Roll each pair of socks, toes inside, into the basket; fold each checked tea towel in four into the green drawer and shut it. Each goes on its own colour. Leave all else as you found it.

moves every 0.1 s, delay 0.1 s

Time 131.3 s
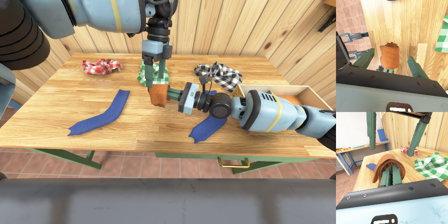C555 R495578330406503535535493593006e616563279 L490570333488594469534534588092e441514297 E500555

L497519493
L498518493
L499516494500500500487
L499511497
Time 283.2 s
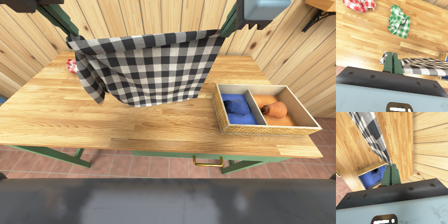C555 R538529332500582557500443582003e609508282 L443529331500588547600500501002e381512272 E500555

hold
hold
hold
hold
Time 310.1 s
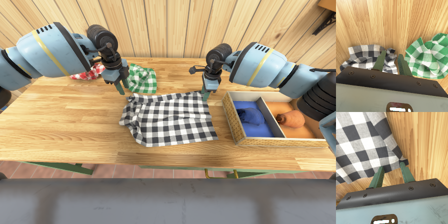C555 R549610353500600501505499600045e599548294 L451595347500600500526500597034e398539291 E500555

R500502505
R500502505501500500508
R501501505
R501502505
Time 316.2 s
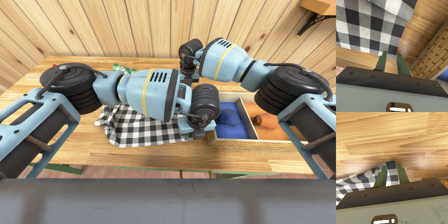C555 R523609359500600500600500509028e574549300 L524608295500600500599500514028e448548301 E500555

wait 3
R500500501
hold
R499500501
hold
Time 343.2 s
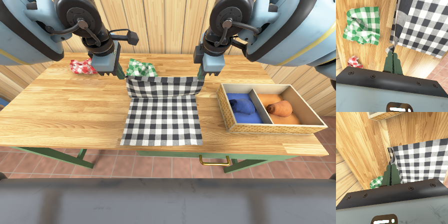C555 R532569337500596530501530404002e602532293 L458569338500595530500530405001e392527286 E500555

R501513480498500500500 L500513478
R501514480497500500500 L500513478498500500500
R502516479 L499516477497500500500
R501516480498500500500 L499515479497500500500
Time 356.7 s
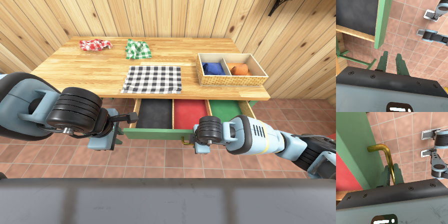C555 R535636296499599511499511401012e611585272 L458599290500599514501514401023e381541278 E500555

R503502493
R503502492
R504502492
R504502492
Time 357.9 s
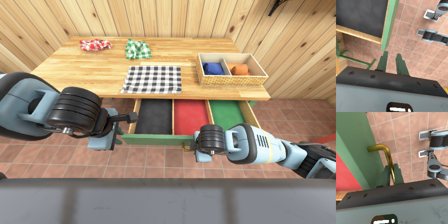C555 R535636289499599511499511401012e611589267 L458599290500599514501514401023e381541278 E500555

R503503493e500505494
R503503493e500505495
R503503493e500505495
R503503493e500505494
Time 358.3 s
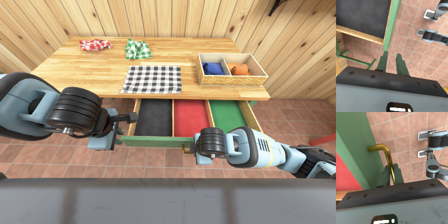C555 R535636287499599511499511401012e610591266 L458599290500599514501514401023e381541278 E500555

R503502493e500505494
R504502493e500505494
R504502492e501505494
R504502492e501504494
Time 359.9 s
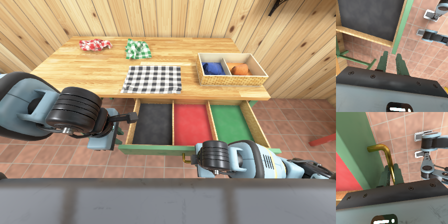C555 R535636276499599511499511401012e609599257 L458599290500599514501514401023e381541278 E500555

R504501494e501503494
R505501493e501503494
R505501493e501502494
R505501493e501502494
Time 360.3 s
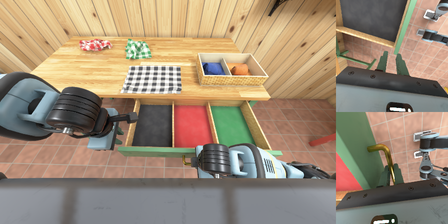C555 R535636274499599511499511401012e609601255 L458599290500599514501514401023e381541278 E500555

R505500492e501503494
R505500492e501503494
R505500493e501502495
R505500493e501502495
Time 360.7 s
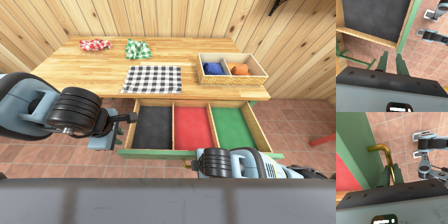C555 R535636271499599510499510401012e609602253 L458599290500599514501514401023e381541278 E500555

R505500493e501502494
R505500493e501502494
R505499493e501502495
R505499493e501503495
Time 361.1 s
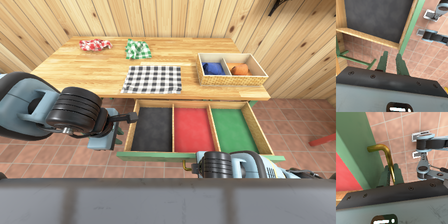C555 R534636269499599510499510401012e608604251 L458599290500599514501514401023e381541278 E500555

R505499493e500502494
R501500502500500500500e500498502
hold
hold
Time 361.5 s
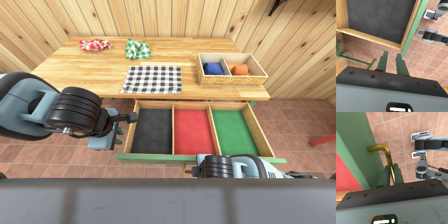C555 R534636267499599510499510401012e608604250 L458599290500599514501514401023e381541278 E500555

hold
hold
hold
R501499501500497499514
R501499500500494499509
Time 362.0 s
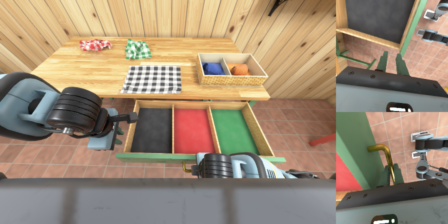C555 R534636268499599510499510401012e608604250 L458599290500599514501514401023e381541278 E500555

R500497500500492499500
R499496499500491499500
R497494498500489499500
R495492499500487498500
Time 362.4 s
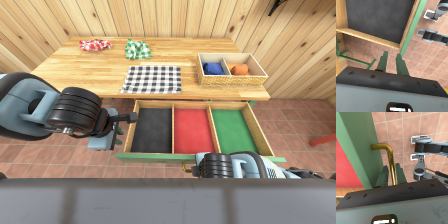C555 R534635268499600510510510401021e608603252 L458599290500599514501514401023e381541278 E500555

R492489500499486498500
R491487500499486498500
R489486499498485499500e487495520
R488485499497484499500e487490526
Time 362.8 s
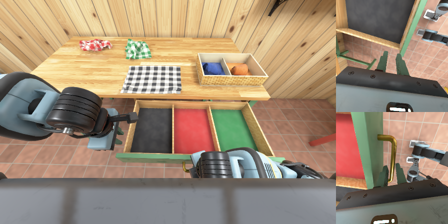C555 R531631267500600509530509405021e604602257 L458599290500599514501514401023e381541278 E500555

R488484499497483499500e487486529
R488483498496483499500e486484528
R487481500496483499500e485483528
R486479502496483499507e484481529
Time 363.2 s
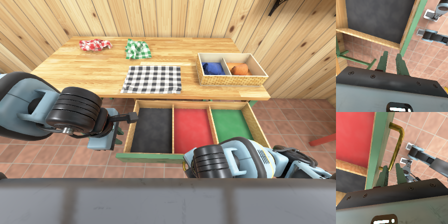C555 R526624267500600505553504415021e598597269 L458599290500599514501514401023e381541278 E500555

R486479507497484500500e485474531
R486478512498485500500e488466533
R486477518499486500500e490459532
R485476522499486500500e491454529
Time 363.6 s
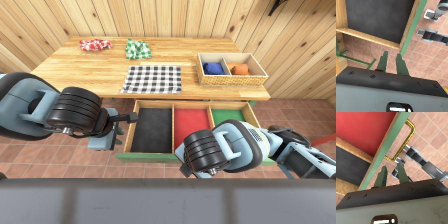C555 R520614269500600501572500431028e591585283 L458599290500599514501514401023e381541278 E500555

R485474522500486500500e492452526
R486472521500486500500e492452522
R487472520500486500500e493452518
R488473519500487500500e494455513
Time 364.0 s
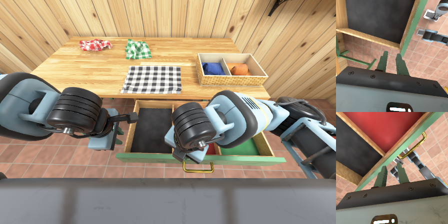C555 R514603279501600500585500448028e587565294 L458599290500599514501514401023e381541278 E500555

R493483512500492501500e497472507
hold
R500500501
R500499501500500500500
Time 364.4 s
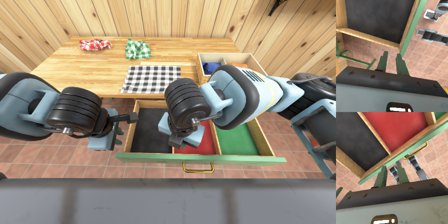C555 R510595284500600500591500459028e585552298 L458598290500599514501514401023e381541278 E500555

hold
R500501501500499500500 L501500500
R503500509500492500500 L505499502499503500500
R506500518500485500500 L510499505499507500500
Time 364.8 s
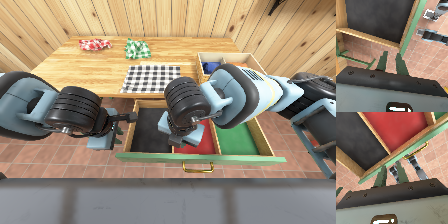C555 R510595284500600500591500459028e585552298 L458598290500599514501514401023e381541278 E500555

R508499521500482500500 L512498506499508501500
R508499521500481500500 L511498506499508501500
R508499522500481500500 L511498505499508500500
R508500522500481500500 L511499504498508500500
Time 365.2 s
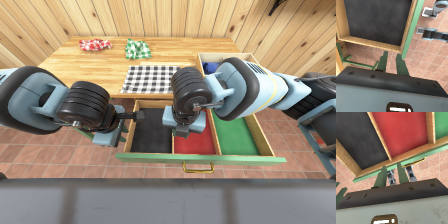C555 R513595293500600500599500484028e589551297 L463598292500599512490512401023e385541282 E500555

R509499522500481500500 L511499505498508501500
R509499522501481500500 L511499506499508501500
R509498522501481500500 L512499506499508500500
R508498522500482500500 L512498506499508500500
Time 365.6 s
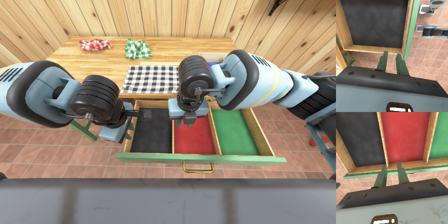C555 R517595302500600500599500513028e593550296 L467597295501600510478510403023e390541286 E500555

R507498522500482500500 L512498505498508500500
R507498522500481500500 L512497505498508501500
R508499522500481500500 L512497505499508501500e511495507
R508499522500481500500 L512498505499508500506e511495506
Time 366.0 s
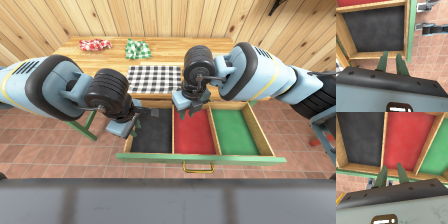C555 R520594312500600500592500540028e595549295 L473596297501600507466507406023e395540289 E500555

R508500522501481500500 L512499505499508500500
R507500521501481500500 L511499505499508501500
R507498522500481500500 L511498506499508501500
R507498522500481500500 L511498506498508500500
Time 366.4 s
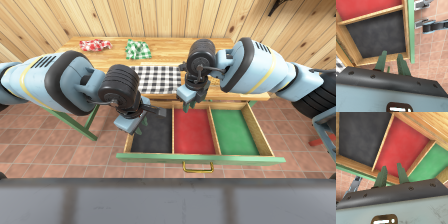C555 R524594322500600500577499564028e596548295 L478596299501600505454505411029e400540292 E500555

R508499523500481500500 L511498506498508500500
R508499522500482500500 L511499506499508500500
R508499522500482500500 L512499506499508500500
R507499521501481500500 L512499505499508500500
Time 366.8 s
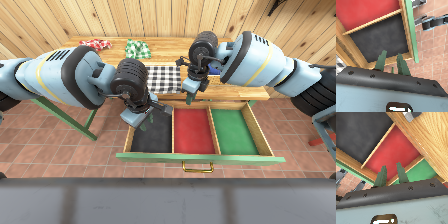C555 R527594331500600500556500583028e595547296 L483595302501600503444503417029e405540295 E500555

R507498521501481500500 L512498505499508501500
R507498520500481500500 L512497505499508501500
R505499518500481500500 L511498505499508500500
R503500516500481500500 L510500504499508500500
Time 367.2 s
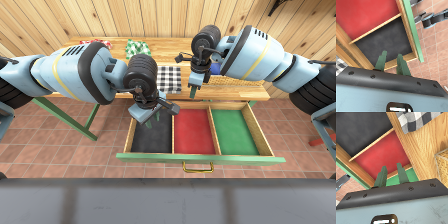C555 R530593341500600500530500595028e593545297 L488595304500600501434501425029e411539297 E500555

R499500512500481500500 L509501503499508500500
R496501508501481500500 L509500502500508500500
R494501506501482500500 L507500503500508500500
R492501505500482500500 L507500503500508500500
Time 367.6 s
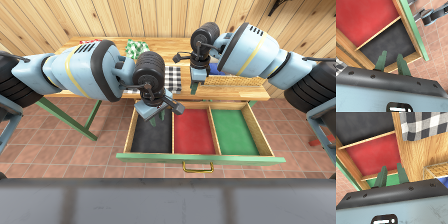C555 R530593346500600500501500600028e590545298 L492595306500600500425500433029e415540298 E500555

R492501504500481500500 L507501503500508500500
R492502503500481500500 L508501502500509500500
R493502504500481500500 L508501502500509500500
R493502504500481500500 L508501503500508500500
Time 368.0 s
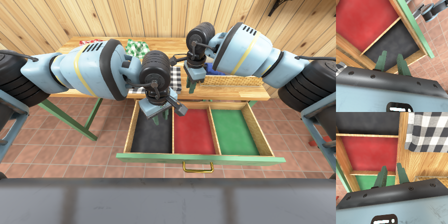C555 R527594348500600500474500596028e586545299 L496595307500600500417500444029e419540299 E500555

R493501504500482500500 L508502503500508500500
R492500504500482500500 L508502502500509500500
R492501504500481500500 L508501501500509500500
R492502503500481500500 L507500502501508500500
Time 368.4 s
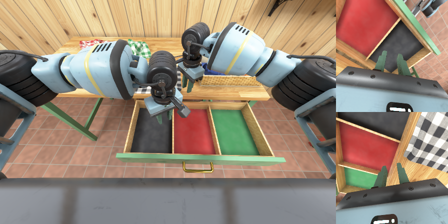C555 R524594350500600500447500585028e582544300 L499596308500600499411500455029e422540300 E500555

R492503503500481500500 L507500503501508500500
R492502503500481500500 L508501503500508500500
R492502504500482500500 L509501503500508500500
R491502504500482501500 L509501503500509500500
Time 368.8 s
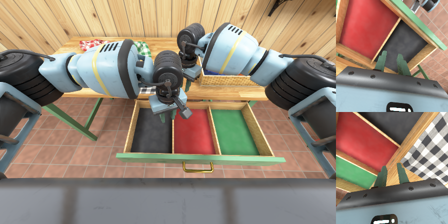C555 R520595351500600500425500566028e578544300 L502596309500600500406500466029e426540301 E500555

R492502504500481500500 L508500502500509500500
R492502504500481500500 L508500502500508500500
R493501504500482500500 L508500502500508499500
R492502504500482500500 L508501502500508500500
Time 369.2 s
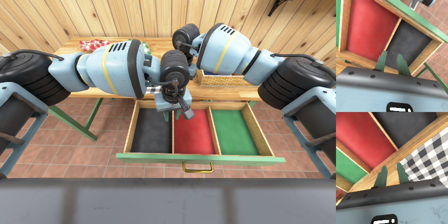C555 R517596353500600500410500543028e573544301 L506596310500600500402500479029e430541301 E500555

R491502504500481500500 L509501502500508500500
R492501503500481500505 L509500503500509500500
R492501503500481500500 L508500503500509500500
R493501503500483500500 L507501502500508500500
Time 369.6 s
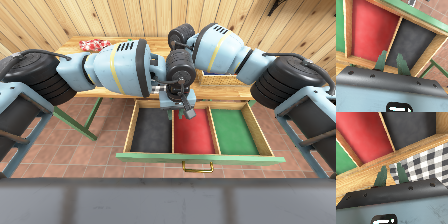C555 R513597355500600500401500516031e569544301 L510596311500600500400500491029e433541301 E500555

R496501502501489500497 L504501502
hold
R500500501500500500500
hold
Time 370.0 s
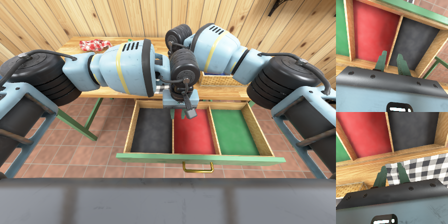C555 R511597356500600500400500498030e566544301 L512596312500600499400500499029e435541302 E500555

L500500500
hold
hold
L500500500500501500500 B503502500
B510506500
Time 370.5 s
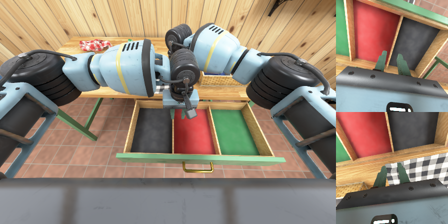C555 R511597356500600500400500499030e566544301 L512596312500600500400500499029e435541302 E500555

B521512500
R499502502 B532519500
B541524500
B548528500
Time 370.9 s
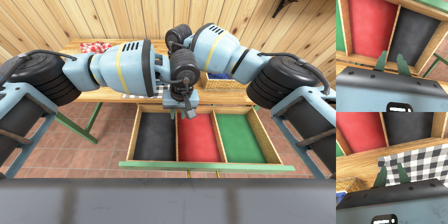C555 R511597356500600500400500499030e567544300 L512596312500600500400500499029e436541300 E500555

B553531500
B555532500
B554531500
B551530500
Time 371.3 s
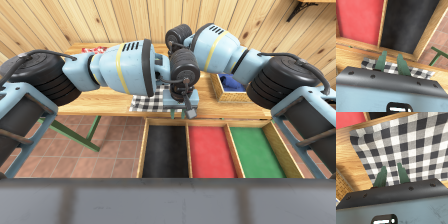C555 R511597356500600500400500499030e568544298 L512596312500600499400500499029e437541298 E500555

B546527500
B539523500
B530518500
B520512500
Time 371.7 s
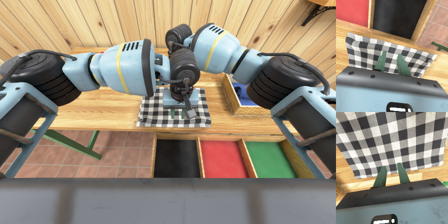C555 R511597355500600500400500499030e567544299 L512597312500600499400500499029e437541299 E500555

B509505500
hold
hold
hold
